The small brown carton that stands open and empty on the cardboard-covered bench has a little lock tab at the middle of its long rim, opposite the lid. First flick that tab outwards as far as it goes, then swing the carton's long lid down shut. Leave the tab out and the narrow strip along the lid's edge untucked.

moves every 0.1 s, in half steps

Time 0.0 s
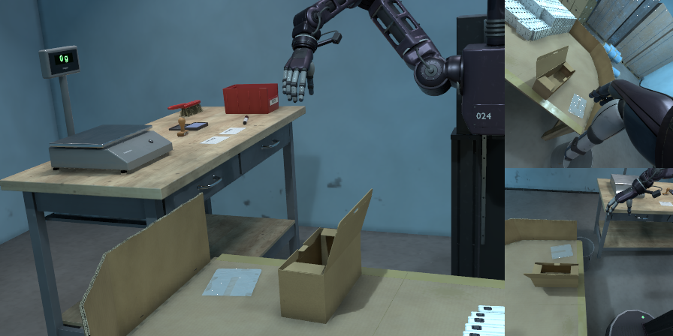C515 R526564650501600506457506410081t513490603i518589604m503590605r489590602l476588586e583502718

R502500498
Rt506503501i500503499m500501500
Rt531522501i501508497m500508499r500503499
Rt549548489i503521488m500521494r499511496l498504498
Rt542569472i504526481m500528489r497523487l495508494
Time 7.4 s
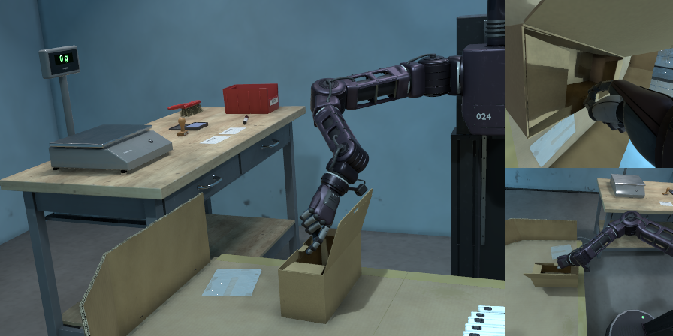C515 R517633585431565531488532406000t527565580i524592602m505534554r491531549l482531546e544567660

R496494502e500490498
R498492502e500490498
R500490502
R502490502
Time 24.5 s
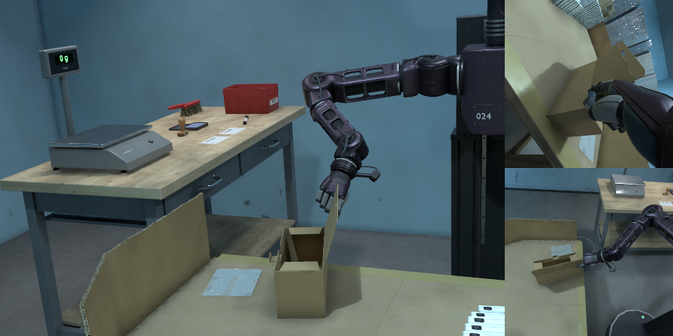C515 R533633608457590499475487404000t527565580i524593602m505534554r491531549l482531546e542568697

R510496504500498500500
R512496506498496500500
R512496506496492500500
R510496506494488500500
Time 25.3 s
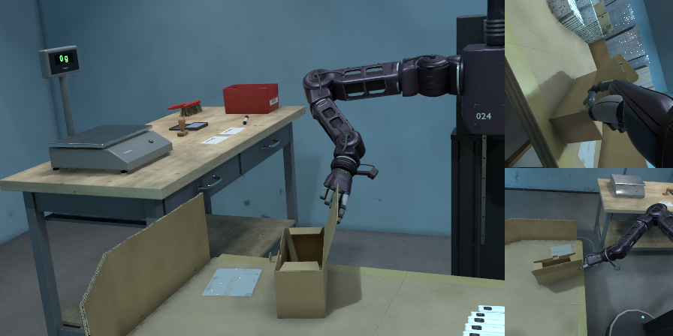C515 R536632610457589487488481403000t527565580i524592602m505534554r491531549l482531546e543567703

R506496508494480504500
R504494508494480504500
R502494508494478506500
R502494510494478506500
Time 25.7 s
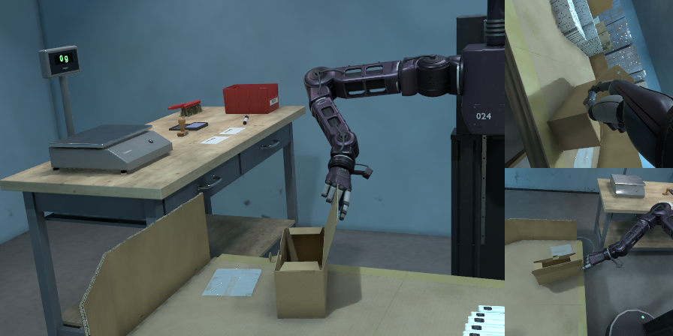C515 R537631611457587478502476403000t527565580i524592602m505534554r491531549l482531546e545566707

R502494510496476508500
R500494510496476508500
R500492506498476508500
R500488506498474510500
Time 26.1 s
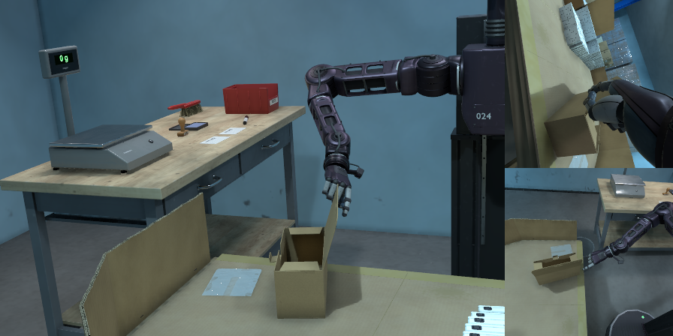C515 R538629613457584468519474405000t527565580i524592602m505534554r491531549l482531546e546564711

R500486504498474510500
R500486504498474510500
R500488502500474512500
R502486502500472514500
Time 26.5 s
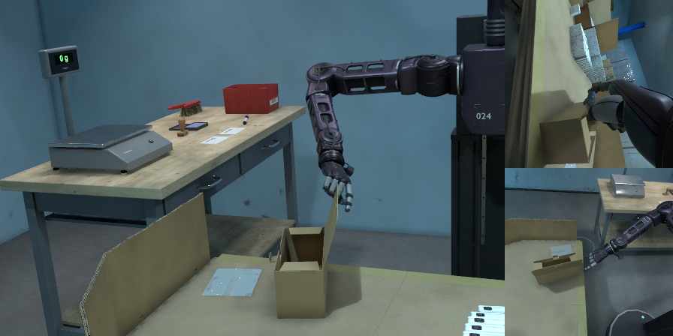C515 R538627614457581460538476411000t527565580i524592602m505534554r491531549l482531546e547563714

R502484500502472514500
R502480500502472512500
R502482498504472514500
R504480498504472514500
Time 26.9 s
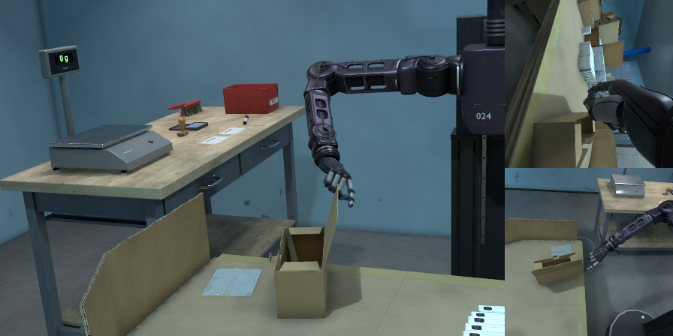C515 R539624614458577453556481420000t527565580i524592602m505534554r491531549l482531546e547562714

R504480498504472516500
R504478496504472516500
R502476496504472518500
R502478494506472518500
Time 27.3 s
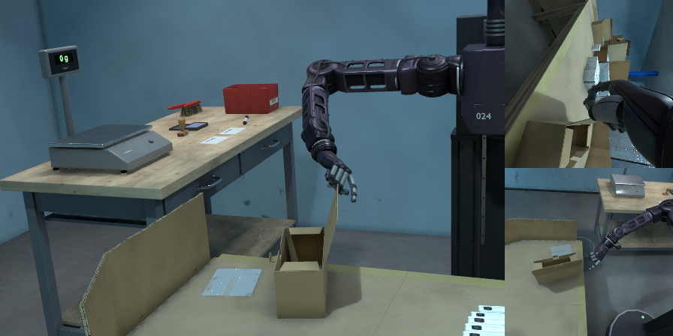C515 R540621614459575447570489430000t527565580i524592602m505534554r491531549l482531546e547561714

R504478496508472518500
R506478494508472518500
R506474492508472518500
R508474490508474518500
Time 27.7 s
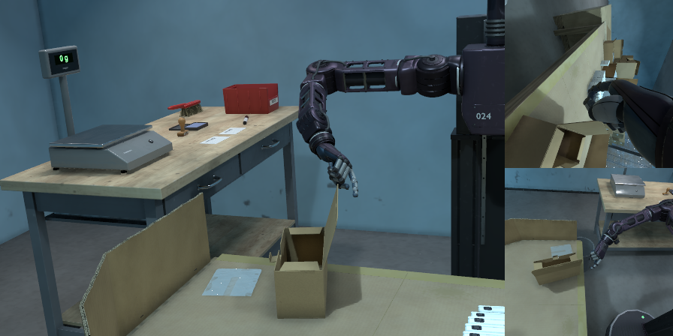C515 R541617614461572443583502444000t527565580i524592602m505534554r491531549l482531546e547561712

R510474492508474520500
R512474492508476520500
R512476492508476520500
R514476488508476520500
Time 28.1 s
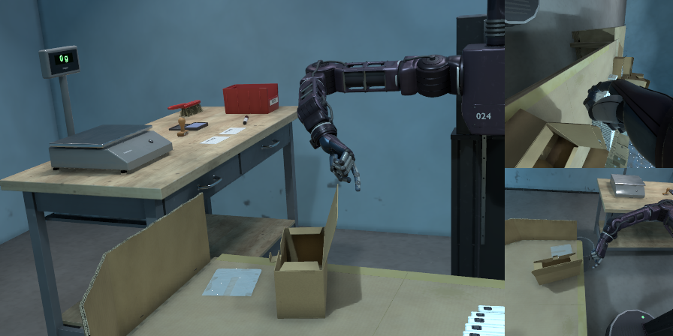C515 R543612613461570440591518462000t527565580i524592602m505534554r491531549l482531546e546561710

R514474486508476520500
R516474486508478520500
R514476488506480520500
R510484492504488514500
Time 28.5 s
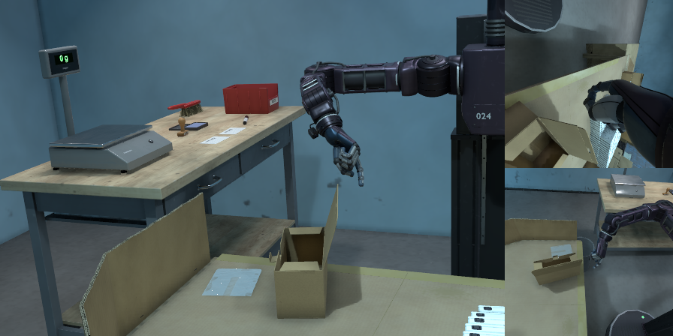C515 R546608611461568438592530476000t527565580i524592602m505534554r491531549l482531546e544562706

R506492496502494506500
hold
hold
R502500500
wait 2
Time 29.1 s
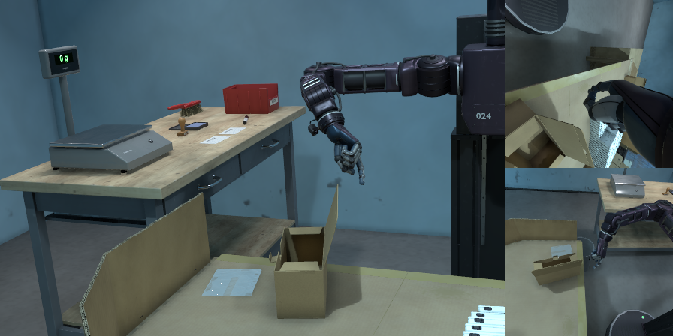C515 R546607611461567437592534480000t527565580i524592602m505534554r491531549l482531546e544562705

hold
R502500498
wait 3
Rt500499501
Rt499487513i499499501m500499510
Rt495464525i497498502m500509534r500500501l500500501
Rt491442524i496497502m500535548r500501504l501501502
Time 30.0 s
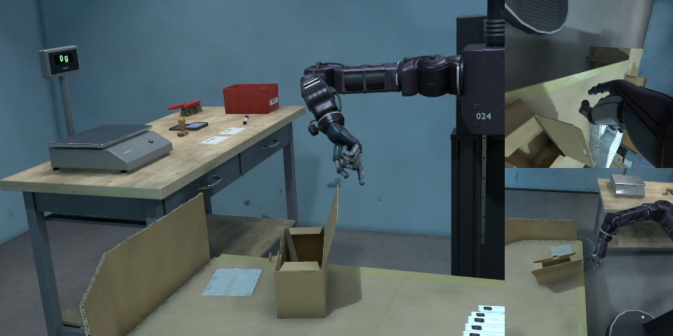C515 R546607610461567437592534480006t525544599i522592603m504535577r491531550l481531546e544562705

Rt489442512m501554538
Rt489457500m501547518l501501504
Rt493476496m500526502
Rm500510499r500501501
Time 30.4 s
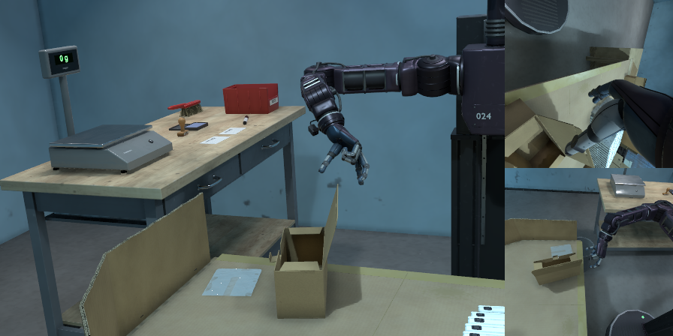C515 R546607610461567437592534480081t513492604i520590604m505587605r492532553l482532550e544562705

hold
Rr500501501
hold
Rt500511501i498498500m498488500r500499505l501499504
Rt498518502i498489503m498486501r500501507l500501506
Rt499519501i499486503m498486500r499501507l499501506
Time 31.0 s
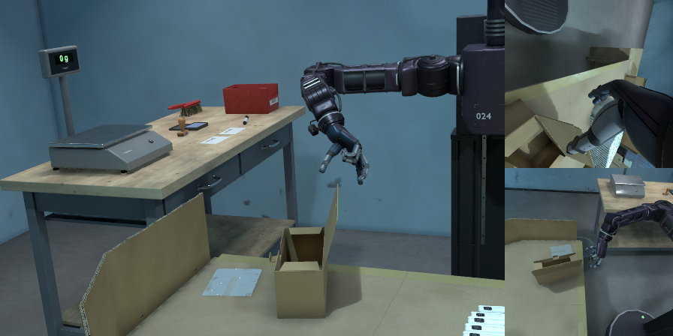C515 R546607610461567437592534480072t512499605i519586605m504580605r492533558l483532554e544562705

Rt500517499i499486502m500488500r499502507l499502506
Rt501511499m500489500r499503507l499502506
Ri500493500m500490500r499503507l499503506
Ri500494500m500493500r500504507l499503506
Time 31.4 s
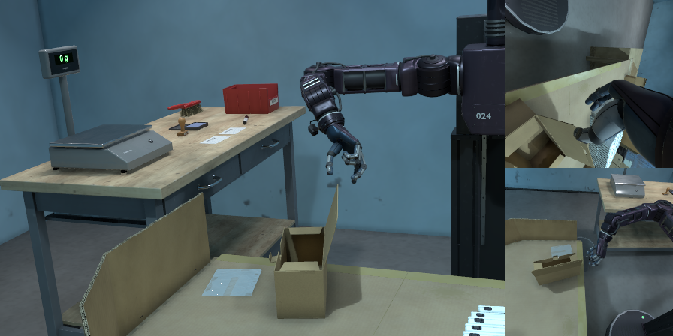C515 R546607610461567437592534480041t513515604i518572607m503566605r490536567l481535562e544562705

Ri500494499r500504507l499504506
Ri500496499r500505507l500505506
Ri500496499r500506507l500505506
Ri500496499r500506507l500506505
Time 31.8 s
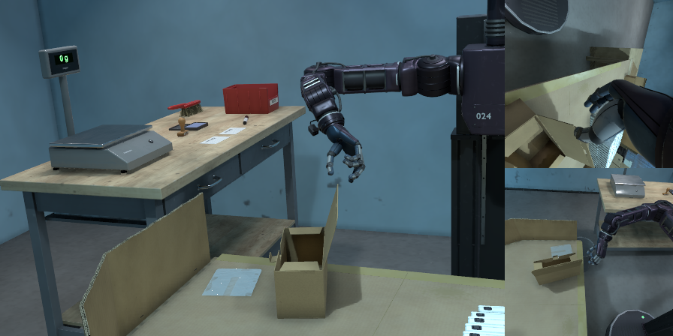C515 R546607610461567437592534480035t513516604i518565606m503562605r490541575l480539568e544562705

Rr500507506l500506505
Rr500508506l500505504
R502500500r500508506l500503504
R500502502r500509505l500502503
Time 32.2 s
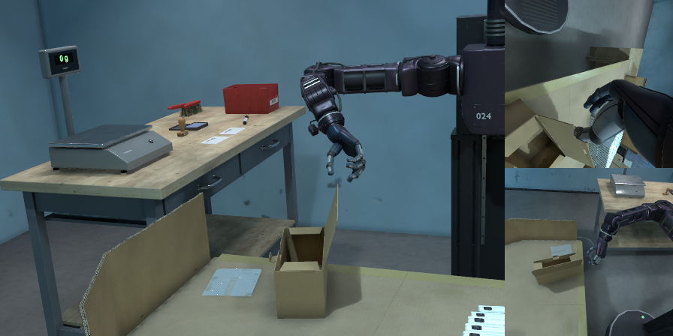C515 R546607610461567437592534480033t513516604i518562605m503562605r490551585l480546575e544562705

R496506504500500498500r500508504l500502503
R494506500r500507504l501502503
R496506496l501502503
R498506492r500503503l500502503
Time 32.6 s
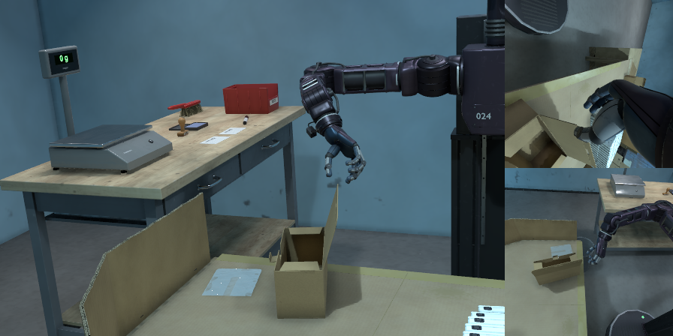C515 R545608611462568437592533480033t513516604i518562605m503562605r490560590l481549579e544562705

R498508494r500503503l500502503
R498508494l500502503
R498508494r500503503l500503502
Rr499503503l500503502
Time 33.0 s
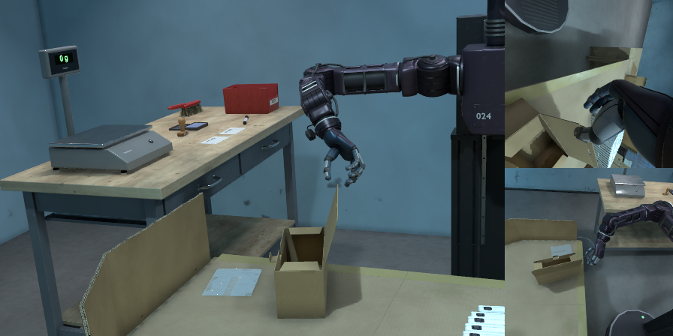C515 R545610610462568437592533480034t513516604i518562605m503562605r490563593l481551583e543563704

Rl500503502
Rr500503502
Rr500503502l500502502
Rr500503502l500503502
Rr500503502
Rr500503502l500503502
R500498498r500503502l500503502
